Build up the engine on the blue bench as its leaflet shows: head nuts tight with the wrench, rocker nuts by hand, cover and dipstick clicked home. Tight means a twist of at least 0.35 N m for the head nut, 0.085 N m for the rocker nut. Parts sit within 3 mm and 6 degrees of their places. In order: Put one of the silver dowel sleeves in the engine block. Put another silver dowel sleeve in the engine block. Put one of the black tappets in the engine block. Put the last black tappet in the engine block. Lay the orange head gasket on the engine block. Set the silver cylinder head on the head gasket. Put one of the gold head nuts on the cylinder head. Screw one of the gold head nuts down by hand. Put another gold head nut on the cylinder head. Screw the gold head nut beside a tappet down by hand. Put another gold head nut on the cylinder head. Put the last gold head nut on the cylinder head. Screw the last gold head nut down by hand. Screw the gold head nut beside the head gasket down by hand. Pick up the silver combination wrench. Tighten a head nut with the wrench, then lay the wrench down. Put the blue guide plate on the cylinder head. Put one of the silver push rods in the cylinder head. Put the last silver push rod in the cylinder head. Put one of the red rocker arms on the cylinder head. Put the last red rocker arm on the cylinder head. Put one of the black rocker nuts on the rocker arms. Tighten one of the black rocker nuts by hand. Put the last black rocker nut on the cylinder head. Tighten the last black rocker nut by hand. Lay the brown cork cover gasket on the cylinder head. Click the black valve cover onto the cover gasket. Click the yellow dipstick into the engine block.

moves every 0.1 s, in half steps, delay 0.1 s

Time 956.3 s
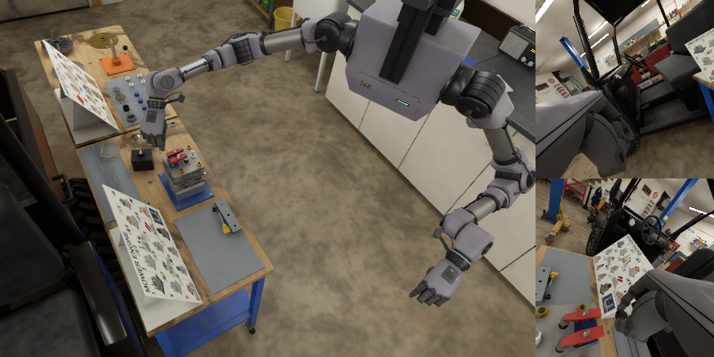C552 R427752473505599490484491402001t515535624i521558625m505544568r488541560l473539555e496691539 L627746343470594482561534572000t521456580i520453625m505456574r489460566l473463560e714710427

R481492486486532493500
R483492487486532493500
R485490487486532491500
R485492489483532489500
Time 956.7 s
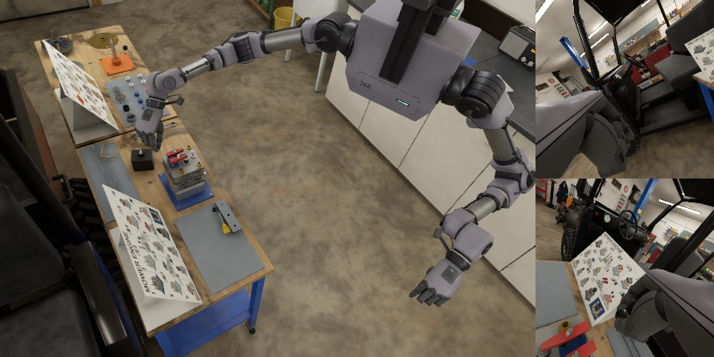C552 R423750470507598480462484409001t515535624i521558625m505544568r488541560l473539555e496690541 L627746343470594482561534572000t521456580i520453625m505456574r489460566l473463560e714710427

R485492489483530489500
R487494488484530491500
R488494490483530489500
R490496492481528490500
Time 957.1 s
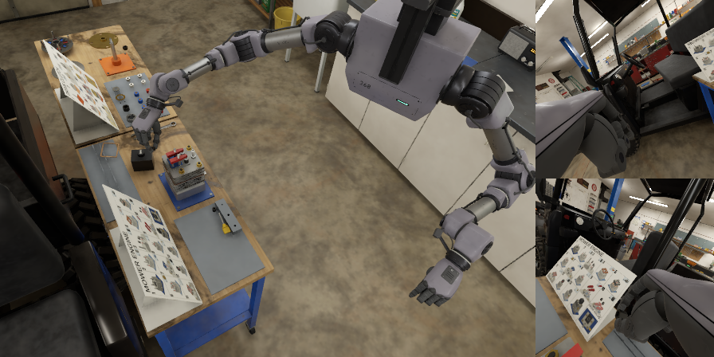C552 R421748467509594467441478422001t515535624i521558625m505544568r488541560l473539555e497690543 L627746343470594482561534572000t521456580i520453625m505456574r489460566l473463560e714710427

R490496492479528488500t500503499
R492496491479526488500
R494496493479526488500
R495498497481526488500
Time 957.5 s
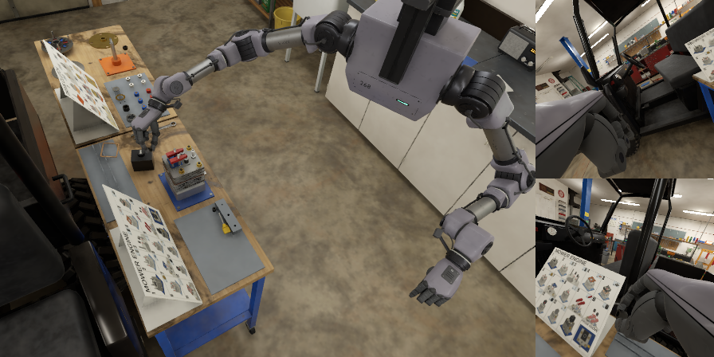C552 R419747465509587452426474439001t515535624i521558625m505544568r488541560l473539555e498690545 L627746343470594482561534572000t521456580i520453625m505456574r489460566l473463560e714710427

R495498497479526486500
R498500498477524487500
R500500500477522487500
R502502502478524484500
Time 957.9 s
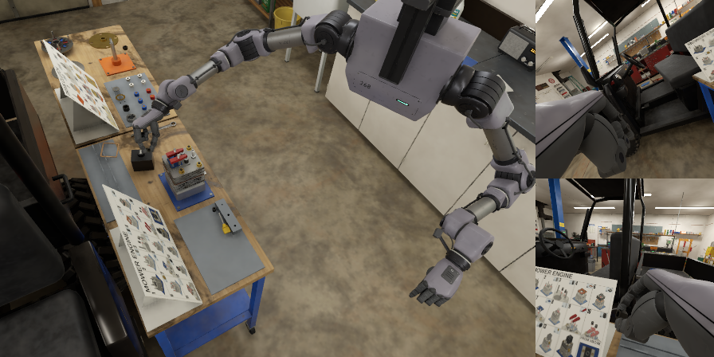C552 R418746464507578438414474457001t515535624i521558625m505544568r488541560l473539555e500691547 L627746343470594482561534572000t521456580i520453625m505456574r489460566l473463560e714710427

R502502502478522484500
R505506503476522485500
R508506507474522485500
R510506508474520485500
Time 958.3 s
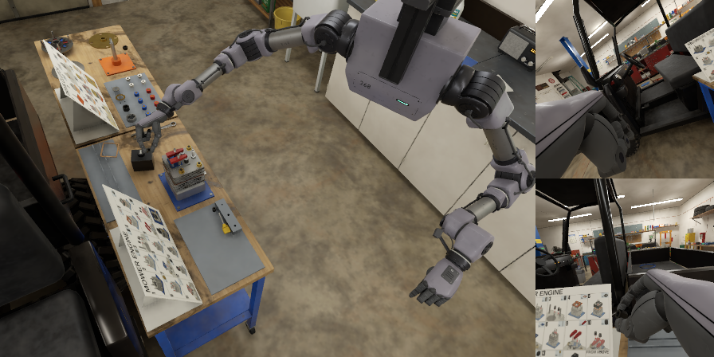C552 R418747464504566425405479476001t515535624i521558625m505544568r488541560l473539555e502692549 L627746343470594482561534572000t521456580i520453625m505456574r489460566l473463560e714710427

R510508510476520485500
R513508512474518483500e519512512
R519510512474518483500e514502516
R520512516474518483500
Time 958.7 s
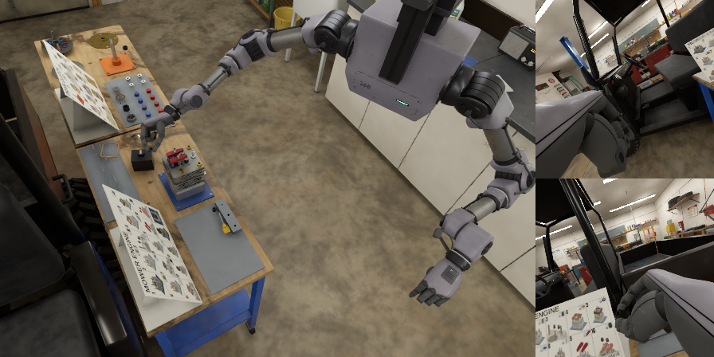C552 R421748466500551414401487493001t515535624i521558625m505544568r488541560l473539555e506694552 L627747343470594482561534572000t521456580i520453625m505456574r489460566l473463560e714710427

R518510519476518483500
R523516520476518483500
R523516524474518483500
R526516525474516483500
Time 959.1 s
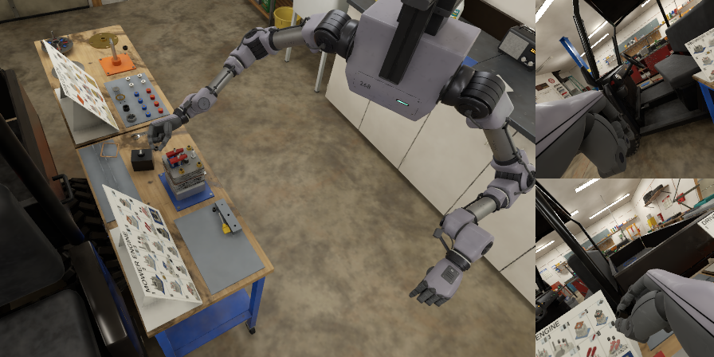C552 R425750470493535407400499507001t515535624i521558625m505544568r488541560l473539555e508694555 L627746343470594482561534572000t521456580i520453625m505456574r489460566l473463560e714710427

R529518529473516481500
R531518530473516481500
R533518532473516481500
R533518532476514485500
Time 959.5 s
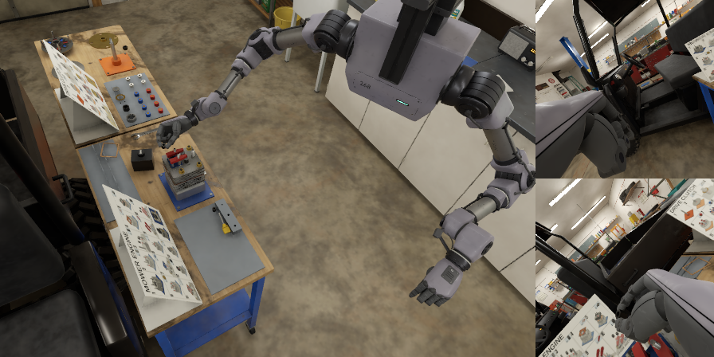C552 R430753475485518403403515518001t515535624i521558625m505544568r488541560l473539555e513696559 L627746343470594482561534572000t521456580i520453625m505456574r489460566l473463560e714710427

R531516530479512486500
R523512524483510489500
R516508517488506492500
R510504508
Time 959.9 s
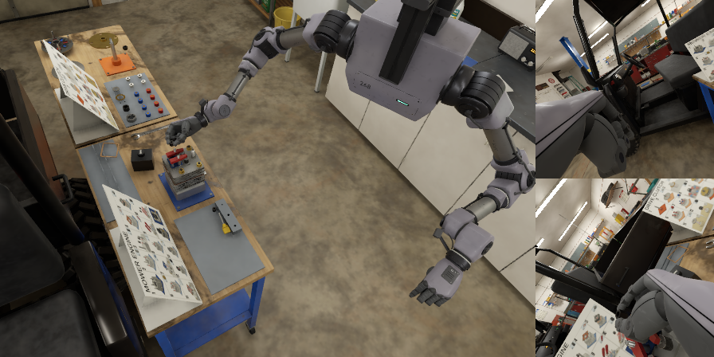C552 R436755481478506403406527523001t515535624i521558625m505544568r488541560l473539555e518697562 L627746343470594482561534572000t521456580i520453625m505456574r489460566l473463560e714710427

hold
R500500500500500500500
hold
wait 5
R500504500
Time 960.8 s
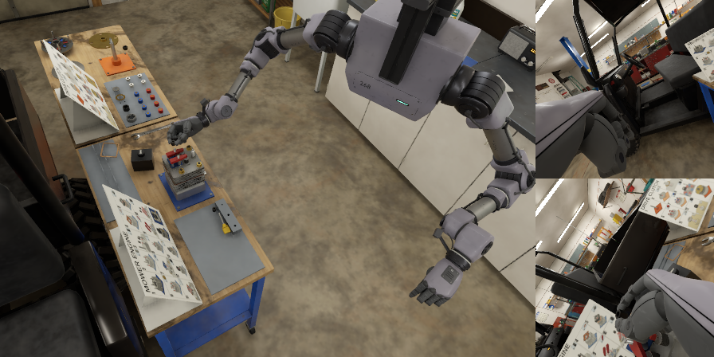C552 R437756482478505403407528523001t515535624i521558625m505544568r488541560l473539555e519697563 L627746343470594482561534572000t521456580i520453625m505456574r489460566l473463560e714710427

R502508500
R504512499
R506514499500502500500
R504512499
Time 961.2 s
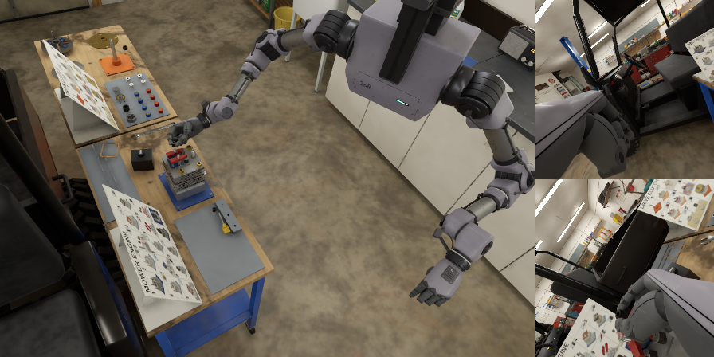C552 R437757482478505403407528523001t515535624i521558625m505544568r488541560l473539555e521699563 L627746343470594482561534572000t521456580i520453625m505456574r489460566l473463560e714710427

R502508500
hold
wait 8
R500502500
R500504500
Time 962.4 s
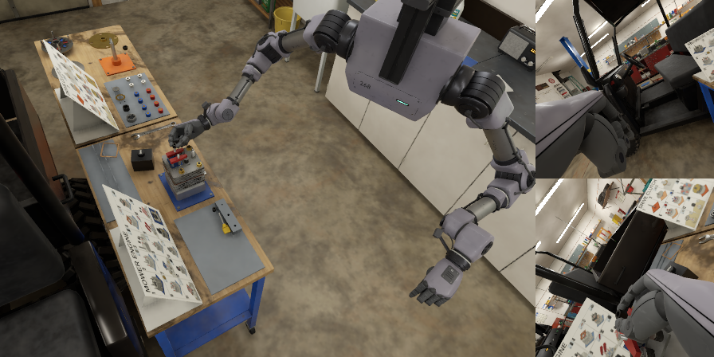C552 R437759482477505403407528523001t515535624i521558625m505544568r488541560l473539555e522701562 L627746343470594482561534572000t521456580i520453625m505456574r489460566l473463560e714710427

R500504500
R498504500
R498504500t502502500
R500504500
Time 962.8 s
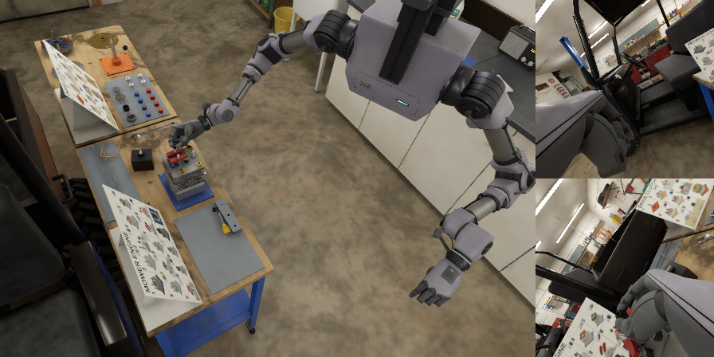C552 R437759482477505403407528523001t515535624i521558625m505544568r488541560l473539555e523702561 L627746343470594482561534572000t521456580i520453625m505456574r489460566l473463560e714710427

R500504500
R500504500
hold
hold
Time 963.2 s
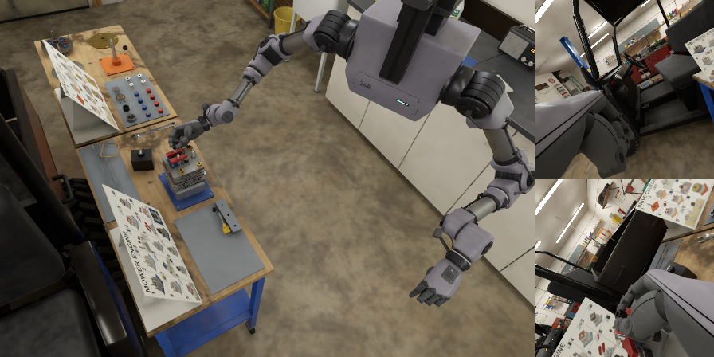C552 R437760482477505403407528523001t516534624i521558625m505544568r488541560l473539555e524703561 L627746343470594482561534572000t521456580i520453625m505456574r489460566l473463560e714710427

hold
Rt500503499
hold
hold
hold
